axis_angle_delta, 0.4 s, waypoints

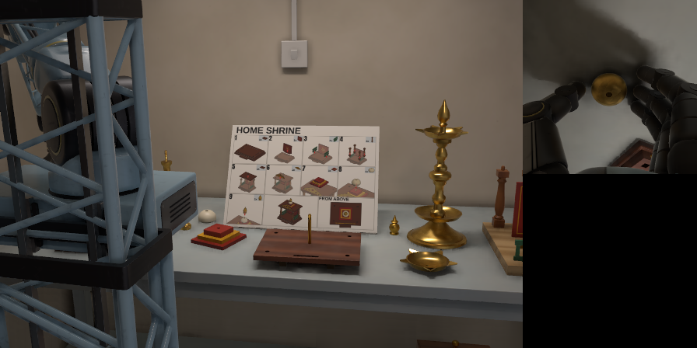R 670 518 24, 0 0 -100, 52 -86 0, 70, tips 0 -48 176, 30 46 178, 0 46 178, -30 46 178. Camera -702 -481 521, 93 26 -25, 26 -96 -2

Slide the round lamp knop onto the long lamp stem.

gripper: 5.5; thumb: 0.0 0.8 0.0; index: 0.0 -0.8 0.0; middle: 0.0 -0.8 0.0; ring: 0.0 -0.8 0.0
